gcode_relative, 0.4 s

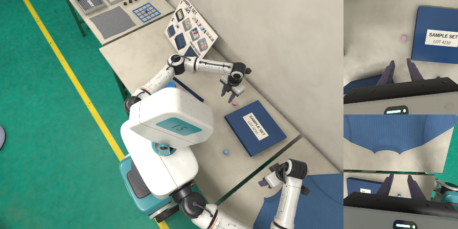R 420 -328 189, 1 0 -100, -100 3 -1, 50. L 556 138 142, 4 0 -100, 17 -99 0, 44. Base. Camera -50 -234 1214, 23 37 -90, 86 -51 1

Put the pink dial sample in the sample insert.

T2 G91 G1 X58.8 Y-10.5 Z-40.8 A0.6 B-1.5 C-1.3 S49.1
